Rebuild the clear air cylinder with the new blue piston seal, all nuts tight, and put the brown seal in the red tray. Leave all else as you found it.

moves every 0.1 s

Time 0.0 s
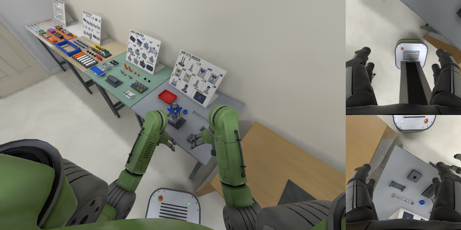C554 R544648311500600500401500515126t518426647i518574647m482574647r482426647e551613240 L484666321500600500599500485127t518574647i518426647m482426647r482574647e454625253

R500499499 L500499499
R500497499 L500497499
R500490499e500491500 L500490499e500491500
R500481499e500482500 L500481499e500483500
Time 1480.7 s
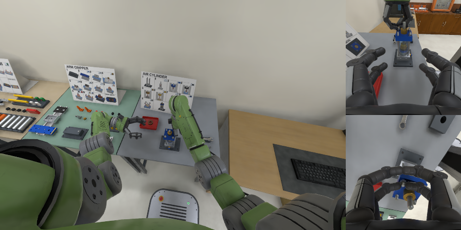C554 R508672346500600500515500401000t518493630i518504630m482511631r482487631e536624275 L453669348595526485485500401073t518544647i518456647m482457647r482544646e428617297

R502500498500511500500t500507495i500489493m500485491r500514492
Rt500508495i500488492m500484491r500515491
Rm500484490
Rr500516491
Rt500504497i500493495m500488493r500512494
Rt500497499i500503499m500497497r500504497
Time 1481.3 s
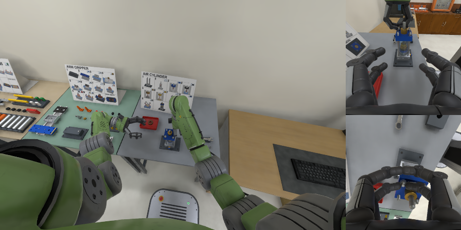C554 R508672346500600500511500401000t518493630i518504629m482511631r482487631e537624275 L454669348595526485485500401073t518544647i518456647m482457647r482544646e428617297

Rt500491501i500510501m500504499r500498499
Ri500511501m500505499r500497499
Rm500505500r500496500
Rm500503501
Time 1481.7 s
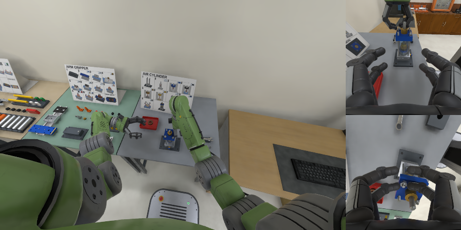C554 R509672346500600500511500401014t518485631i518515630m482516630r482485630e536624275 L453669348595526485485500401073t518544647i518456647m482457647r482544646e428617297

R500499498m500501501r500499501
R500499499500497500500
R499500501500481500500
R499500504500463500500
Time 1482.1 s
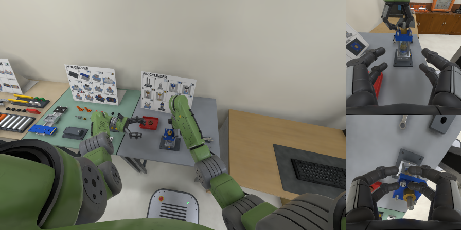C554 R508672346500600499528499404015t518485631i518516630m482516631r482484631e536624276 L453669348595526485485500401073t518544647i518456647m482457647r482544646e428617297

R498500505501453500500
R497498506501452500500
R495499504500452500500
R495499503500455500500
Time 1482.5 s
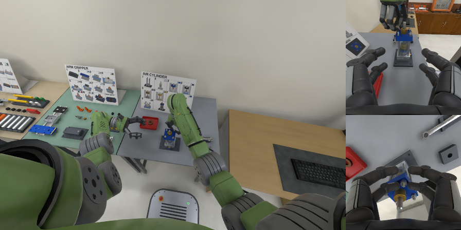C554 R506672349500600500583499444015t518485631i518516630m482516631r482484631e535620278 L453669348595526485485500401073t518544647i518456647m482457647r482544646e428617297

R497499500500471500500
R499499499501488501500
R501499499
hold
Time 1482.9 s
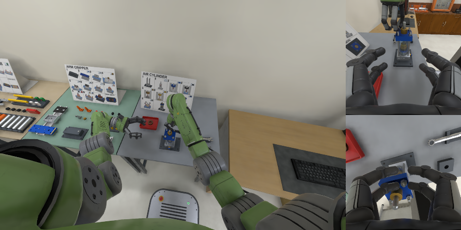C554 R506672349500600500592500460015t518485631i518516630m482516631r482484631e535619278 L454669348595526485485500401073t518544647i518456647m482457647r482544646e428617297

hold
hold
Rt500505500i500495500m500495500r500505500
hold
Rt500505500m500494500r500505500
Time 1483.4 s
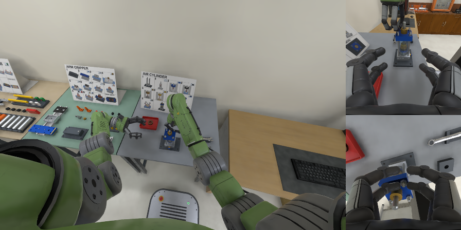C554 R506672349500600500592500460008t518488631i518513630m482513631r482487631e535619278 L453669348595526485485500401073t518544647i518456647m482457647r482544646e428617297

Rt500504500i500495500m500497500r500505500
Ri500495500m500500499r500500499
Rt500503500i500495500m500500499r500500499
Rt500504500i500495500
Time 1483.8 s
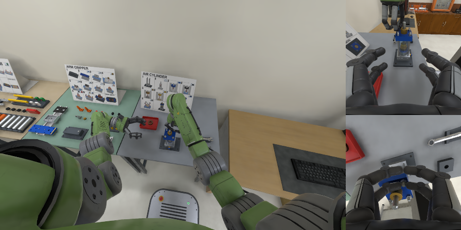C554 R506672349500600500592500460000t518492631i518508630m482513631r482488631e535619278 L453669348595526485485500401073t518544647i518456647m482457647r482544646e428617297

Rt500499500i500499500m500499499r500501499
Rt500502498i500496497m500494497r500506497
hold
Ri500495497m500493497r500507497
Rt500503498
R503499498500510500500i500495497m500492497r500508497
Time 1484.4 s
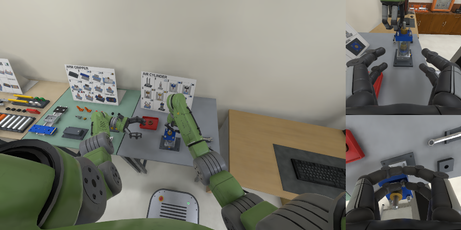C554 R506672349500600500591500459000t518493630i518505630m482512631r482488630e535619278 L453669348595526485485500401073t518544647i518456647m482457647r482544646e428617297

R505500496500529500500t500504498i500494497m500491496r500509496
R507500494500543500500t500504497i500493496m500491495r500510495
R507500493500548500500t500505497m500490495r500511495
R505500492500549500500i500492495m500489494r500512494
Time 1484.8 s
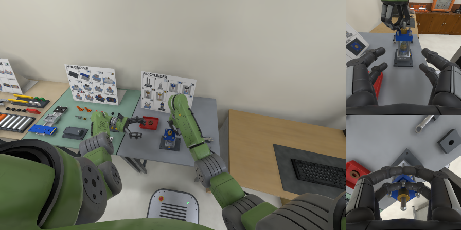C554 R508672347500600500552500415000t518494630i518505629m482511631r482488631e536622276 L454669348595526485485500401073t518544647i518456647m482457647r482544646e428617297

R504500492500549499500t500506497i500491495
R503500493499538500500m500488493r500513493
R502500495499520500500t500506496i500490494m500487492r500514492
Rt500507495i500489493m500486491r500515491
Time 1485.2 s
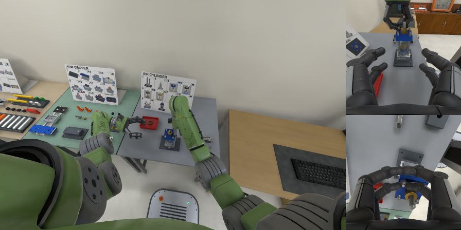C554 R508672346500600500510500401000t518494630i518505629m482511631r482488631e537624275 L454669348595526485485500401073t518544647i518456647m482457647r482544646e428617297

Rr500516491
Rt500508495i500488492m500485491r500516490
Rt500506495i500490493m500486491r500515491
Rt500500498i500498497m500493495r500508495
Rt500493501i500507501m500501499r500500499
Rt500491502i500511502m500504500r500497500
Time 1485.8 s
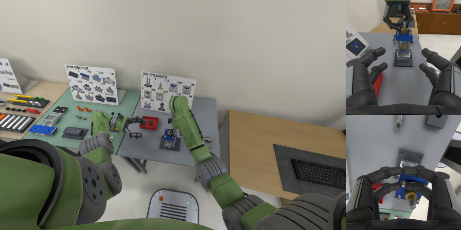C554 R508672345500600500510500400000t518492629i518506629m482511630r482488631e537624275 L454669348595526485485500401073t518544647i518456647m482457647r482544646e428617297

Rm500505500r500496500
hold
Rt500499500m500502500
hold
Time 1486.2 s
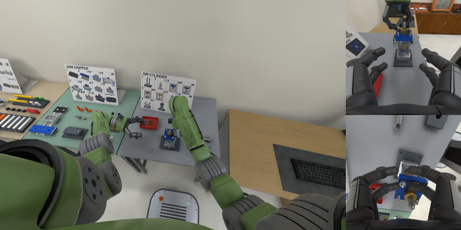C554 R508672345500600499510499401015t518485631i518515631m482516630r482484631e536624275 L453669348595526485485500401073t518544647i518456647m482457647r482544646e428617297

R500499501501489500500r500501500
R500499504501471500500r500501500
R498499505500457500500
R497499505500452500500
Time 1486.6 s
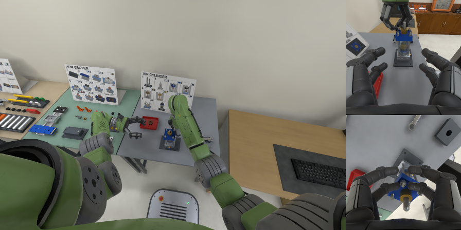C554 R508672347500600500552500414015t518485631i518516631m482516630r482485631e536622276 L453669348595526485485500401073t518544647i518456647m482457647r482544646e428617297

R496499505500451500500
R495499504500451500500
R496499502501462501500
R498499500501481501500
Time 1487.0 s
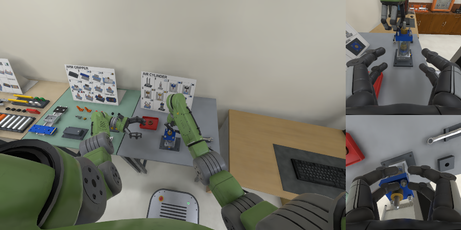C554 R506672349500600500591500458015t518485631i518516631m482516630r482485631e535619278 L453669348595526485485500401073t518544647i518456647m482457647r482544646e428617297

hold
R501499498500499500500
hold
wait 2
Rt500505500i500495500m500495500r500505500
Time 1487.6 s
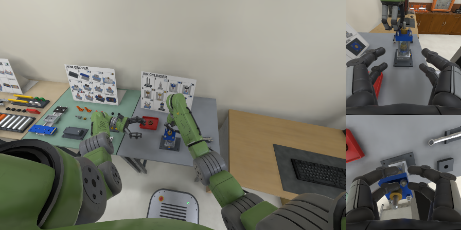C554 R505672349500600500592500460015t518485631i518516631m482516630r482485631e535619278 L453669348595526485485500401073t518544647i518456647m482457647r482544646e428617297

hold
R502499499i500495500m500495500r500505500
Rt500504500i500495500m500495500r500505500
R501500499i500495500m500501500r500500499
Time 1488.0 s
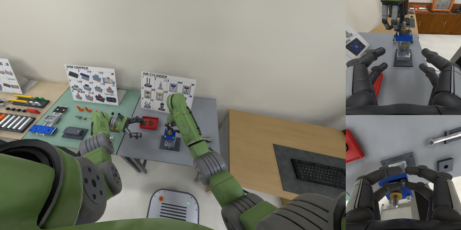C554 R506672349500600500592500460004t518490631i518510631m482512631r482488631e535619278 L453669348595526485485500401073t518544647i518456647m482457647r482544646e428617297

Rt500504500i500495500m500501500
Rt500504500i500495500r500500499
Rt500501498i500497497m500496498r500504498
Rt500502497i500495496m500493497r500506497
Rt500502497i500494496m500492497r500507497
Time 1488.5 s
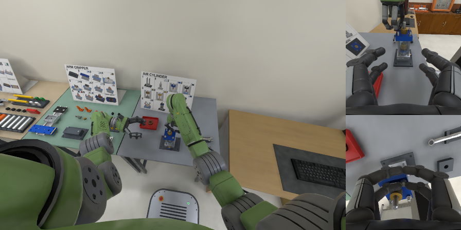C554 R506672349500600500592500460000t518493631i518506631m482512631r482488630e535619278 L453669348595526485485500401073t518544647i518456647m482457647r482544646e428617297

hold
Rt500503499r500508497
R503500498500511500500t500504498i500494497m500491496r500509496
R505500497500529500500i500493496m500491495r500510495
R507500495500543500500t500505498m500490495r500511495
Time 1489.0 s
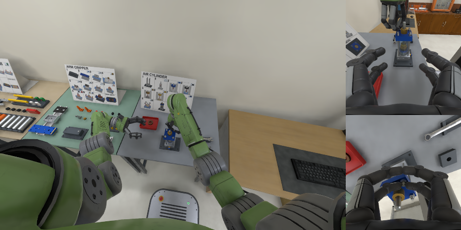C554 R507672349500600500578500438000t518493630i518505630m482512631r482488631e535620278 L454669348595526485485500401073t518544647i518456647m482457647r482544646e428617297

R507500493500548500500t500505497i500492495m500489494r500511494
R506500492500549500500i500491495m500488494r500512494
R505500492500549500500t500506496i500490494m500488493r500513493
R504500493500538500500m500487492r500514492
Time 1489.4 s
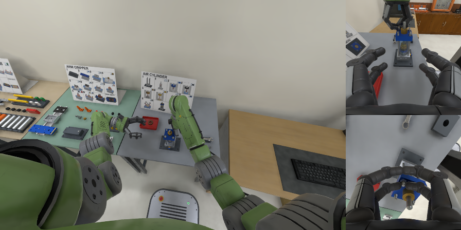C554 R508672346500600500528500404000t518494630i518505630m482511631r482488631e537623275 L454669348595526485485500401073t518544647i518456647m482457647r482544646e428617297

R503500496500520499500t500507496i500489493m500486492r500515492
Rt500507495i500488492m500485491r500516491
Rt500508495
Ri500487492m500484490r500517490
Rt500507496i500489493m500485491r500516491
Rt500500498i500498497m500493495r500508495
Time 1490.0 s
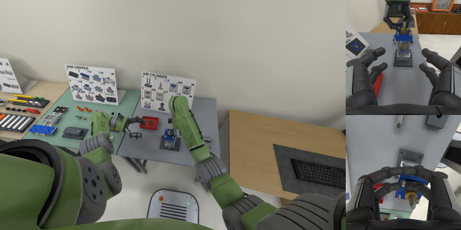C554 R508672346500600500510500401000t518494630i518504630m482511631r482488631e537624275 L454669348595526485485500401073t518544647i518456647m482457647r482544646e428617297

Rt500493500i500507500m500501498r500500498
Rt500491501i500511501m500504499r500497499
Rm500505500r500496500
hold
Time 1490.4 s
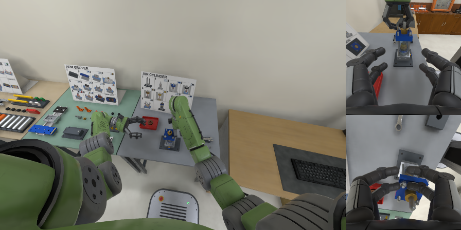C554 R509672346501600500510500401013t518485631i518514630m482515630r482485630e536624275 L453669348595526485485500401073t518544647i518456647m482457647r482544646e428617297

Rt501499500
Rm500500501
R499499500500489500500
R499499503500471500500m500499500
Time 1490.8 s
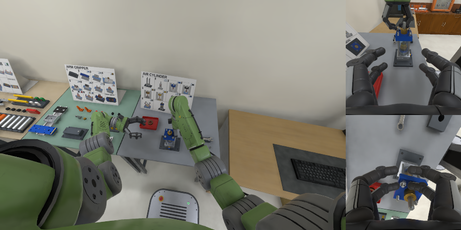C554 R508672346501600500516500401015t519485630i518515631m482516631r482484631e536624275 L453669348595526485485500401073t518544647i518456647m482457647r482544646e428617297

R498499505500457501500
R498500506500452501500
R497499505500451500500
R495499504500451500500
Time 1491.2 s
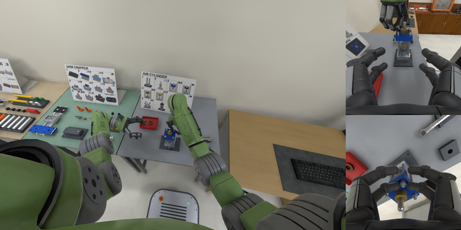C554 R507672348500600500572499431015t519485630i518515631m482515631r482484631e535621277 L453669348595526485485500401073t518544647i518456647m482457647r482544646e428617297

R496499502501462500500
R498500500501480500500
hold
hold
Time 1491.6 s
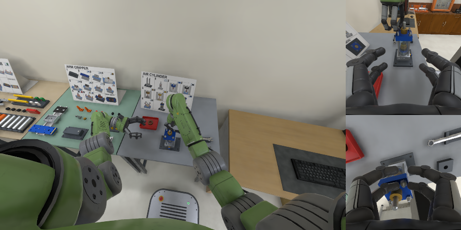C554 R506672349501600500592499460015t519485630i518515631m482515631r482484631e535619278 L454669348595526485485500401073t518544647i518456647m482457647r482544646e428617297

R502499499500501501500
hold
hold
R500499498t500505500i500495500m500495500r500505500
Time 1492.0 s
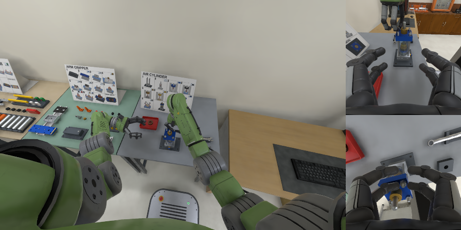C554 R506672349500600500592500460015t519485630i518515631m482515631r482484631e535619278 L453669348595526485485500401073t518544647i518456647m482457647r482544646e428617297

hold
Ri500495500m500495500r500505500
Rt500503500i500495500m500499500r500505500
Rt500503500i500495500r500500499
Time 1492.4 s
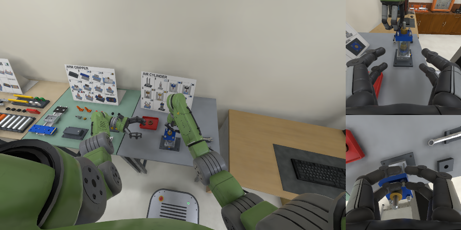C554 R506672349500600500592500460003t519490630i518509631m482512631r482488631e535619278 L453669348595526485485500401073t518544647i518456647m482457647r482544646e428617297

Rt500503500i500495500m500500499r500500499
Rt500504500i500496500
Rt500504500i500497500
Rt500501499i500496498m500496499r500503499
Rt500501498i500494496m500494498r500505498
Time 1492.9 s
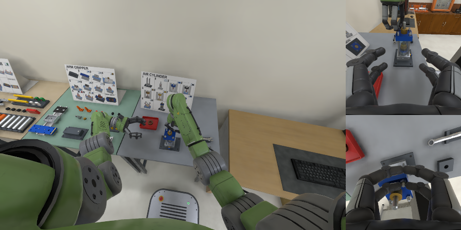C554 R506672349500600500592500460000t519494631i518506632m482512630r482488630e535619278 L453669348595526485485500401073t518544647i518456647m482457647r482544646e428617297

Rt500502497i500493495m500493497r500507497
Ri500494496r500507497
R502500498500510500500t499504498i500494497m500493497r500508497
R504500496500529500500i500493496m500492496r500509496
R506500494500543500500t500505498i500492496m500491496
